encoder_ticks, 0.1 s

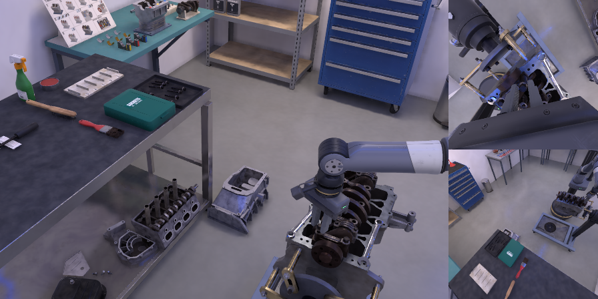R joints -18 53 45 0 82 133, 632 190 1027, 0 0 -100, 91 -42 0, 22. Torso joints 530. Base. Camera 480 1025 1864, 37 -71 -60, -88 -48 2
1839,2652,2558,2046,2982,3562,22,530,0,0,2048

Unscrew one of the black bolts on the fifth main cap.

1839,2650,2563,2047,2978,3560,22,530,0,0,2048
